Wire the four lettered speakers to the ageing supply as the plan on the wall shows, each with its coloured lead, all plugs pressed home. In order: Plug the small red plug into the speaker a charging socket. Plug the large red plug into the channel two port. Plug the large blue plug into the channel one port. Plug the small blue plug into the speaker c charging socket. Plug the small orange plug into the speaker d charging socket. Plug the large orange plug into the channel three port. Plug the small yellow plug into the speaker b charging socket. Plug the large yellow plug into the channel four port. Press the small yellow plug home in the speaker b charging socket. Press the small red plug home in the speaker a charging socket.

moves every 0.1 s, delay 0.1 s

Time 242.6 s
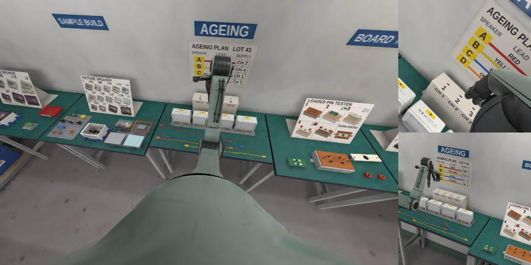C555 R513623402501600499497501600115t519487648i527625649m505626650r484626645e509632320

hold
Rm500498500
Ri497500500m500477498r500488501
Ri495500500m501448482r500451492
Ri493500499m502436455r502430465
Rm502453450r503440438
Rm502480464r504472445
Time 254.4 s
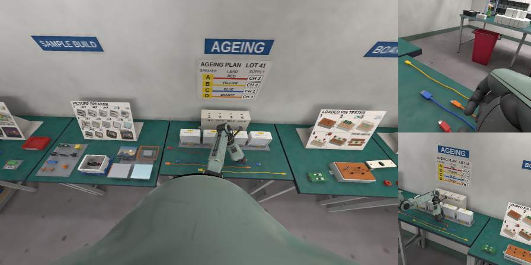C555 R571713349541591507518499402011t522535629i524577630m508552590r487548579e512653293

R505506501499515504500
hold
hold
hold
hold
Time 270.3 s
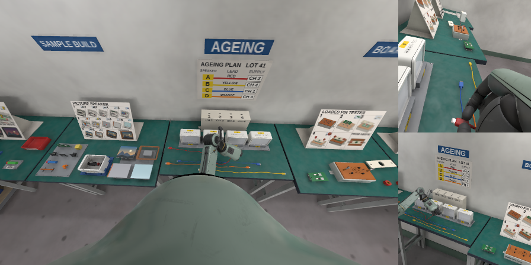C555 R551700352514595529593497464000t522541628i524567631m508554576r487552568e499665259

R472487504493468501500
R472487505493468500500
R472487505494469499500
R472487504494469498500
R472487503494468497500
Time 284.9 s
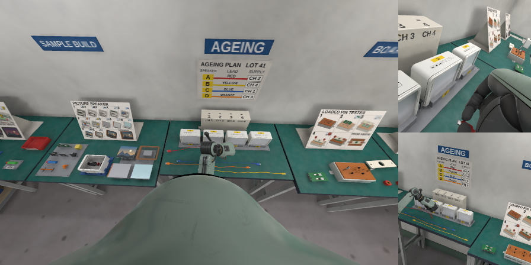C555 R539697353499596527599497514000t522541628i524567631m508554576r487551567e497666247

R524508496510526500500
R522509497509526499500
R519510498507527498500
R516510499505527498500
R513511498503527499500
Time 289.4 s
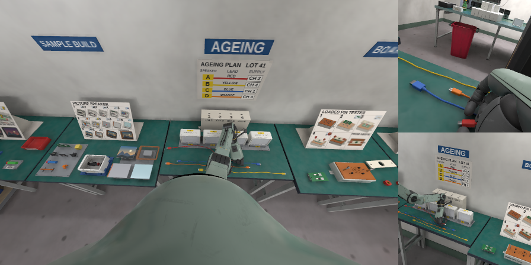C555 R573723351537593499502498400010t522535629i524577630m508553589r487548579e519642307

R499501500
R497503500
R495504500
R495503500
R496502499
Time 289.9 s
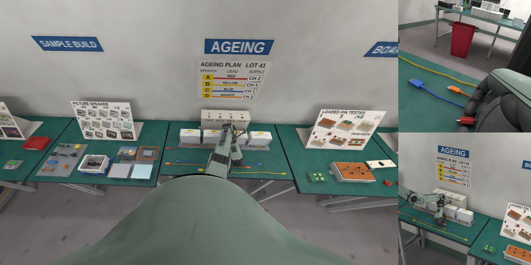C555 R571724351538593499502498400010t522535629i524577630m508553590r487548580e519642307

hold
hold
R500500500
Ri500500501
R500500499500496500500
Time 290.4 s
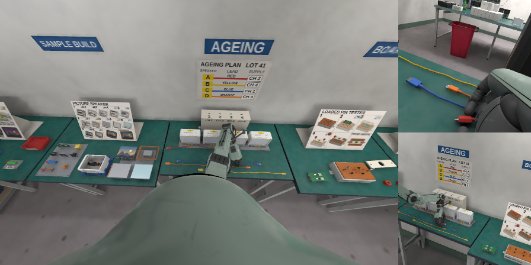C555 R571725351537593499502498400010t523536629i524577630m508553590r487548580e518643307

R500500496500488500500t500502499i500498499m500500499r500500499
R499500494500483500500t500505498i500495498m500499496r500500496
R499501493500483500500t500506498
R500502494500486499500m500500496r500500496
R500504497500492499500t500497501i500503501m500500499r500500499
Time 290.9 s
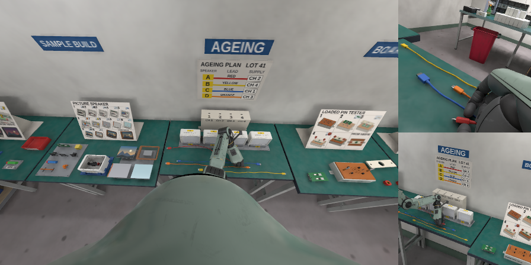C555 R570725349536593507523498403004t523540627i524573629m508552586r487549577e513652295

R500505500i499504502m500500503r500500504
Rt499495502i499505503m500500503
Rt499495503m500500503
Ri499505504m500501502
Rt499495503i499506503
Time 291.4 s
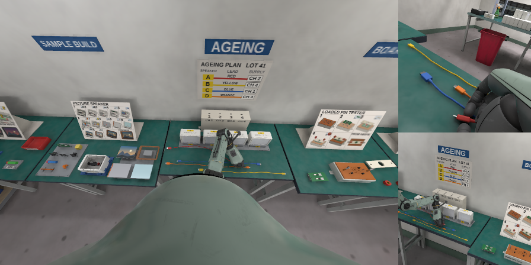C555 R570725349536593509530498405004t523539627i524573629m508552588r487548579e512654292

Ri499506503
Rt498495503i498507503
Ri499507504
Rt498494504
Ri499507504
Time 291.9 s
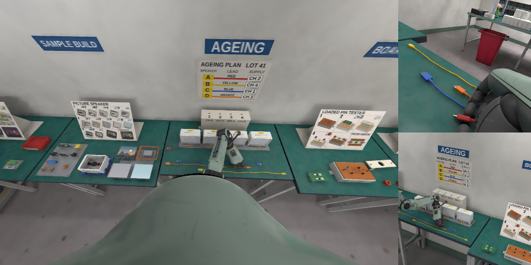C555 R570725349536593510530498405006t523538628i524574630m508553589r487549580e512654292

hold
Rt498494503
hold
hold
Rt498494503i498507503
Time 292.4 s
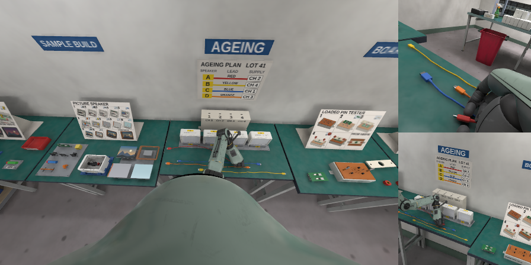C555 R570725349536593510530498405007t523538629i524575631m508553589r487549580e512654292

hold
hold
hold
Rt498494502
hold
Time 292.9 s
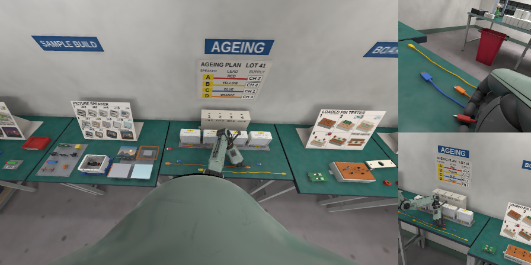C555 R570725349536593510530498405008t522537629i524575631m508553589r487549580e512654292

hold
Ri498507502
hold
hold
Rt498496501
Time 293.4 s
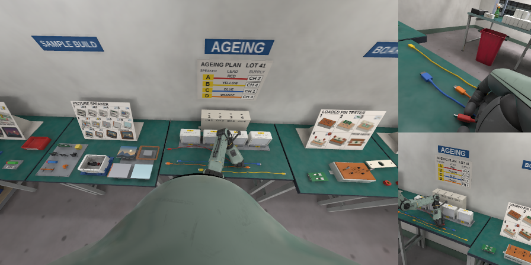C555 R570725349536593510530498405009t522536628i523576631m508553589r487549580e512654292

Ri499506502
hold
Rt499497501
Ri499505503
R501504497t499497500
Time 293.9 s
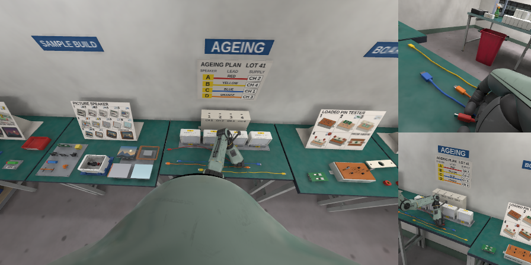C555 R570725349536593510530498405009t522536628i523576630m508553589r487549580e512654292

R501502495
R501503494t499497500
R501505494t500499501
R501505495t500499502
Rt500500502
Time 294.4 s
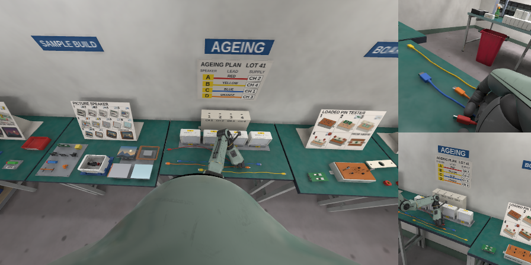C555 R570725348536593510530498405012t522533627i524575630m508553589r487549580e511654291

Rt499501501
Ri499505502
Rt500500499i499503502
Rt500503500i500496500
Rt500505500i500495500
Rt500504501i501495500
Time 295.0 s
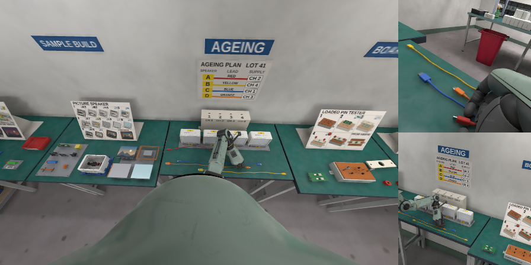C555 R570725347536593510530498405011t522534628i524575631m508553589r487549580e511654290

Rt500504501i501495500
Ri501495500
Rt499503501i500495500
Rt499503501i500495500
Rt499503501i500495500
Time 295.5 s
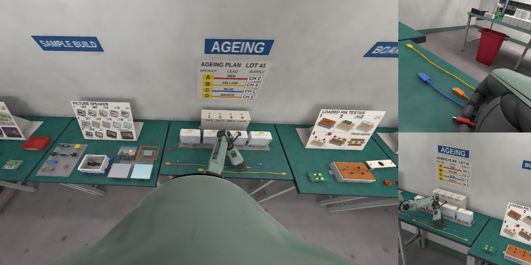C555 R570725347536593510530498405003t523538628i525568631m508553589r487549580e511655290

Rt499504500i501495499
Rt499504500i501495499
Rt500502499i501497498
Rt500506498i501494496m500500497r500500497
Rt500510496i502490494m500499496r500500496
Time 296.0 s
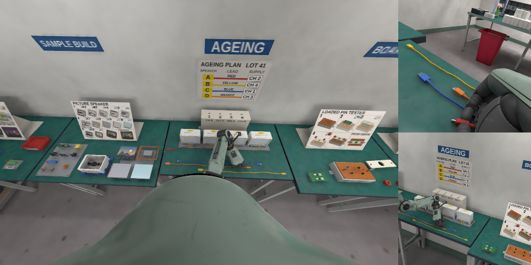C555 R570725347536593510530498405000t523541628i525564631m508553589r487549580e511655290

hold
Rm500500496r500500497
Rm500500496r500500497
Rm500500496r500500497
Rm500500496r500501497
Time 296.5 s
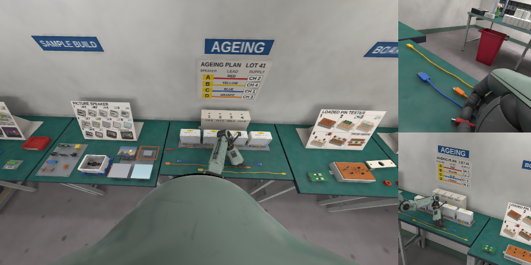C555 R570725347536593510530498405000t523541627i527563630m508553583r487549574e511655290

Rm500500496r500501497
hold
Rm500501497r500501497
hold
hold
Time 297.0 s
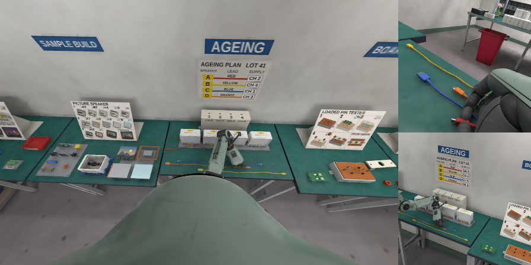C555 R570725347536593510530498405000t523541627i527563630m508552578r487550570e511655290

R501502498m500501499r500501498
hold
R500502499
hold
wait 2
Rt500508498i500492496
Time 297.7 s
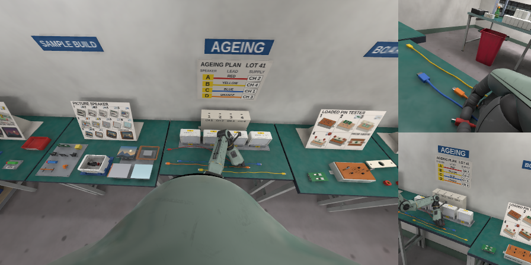C555 R570725347536593510530498405000t523542628i527563631m508554576r487551567e511655290

R500501499t500507498i500493496
R500499499
R500496500
R500492500t500506498i500494497
R500490500t500503499i500496498r500500501
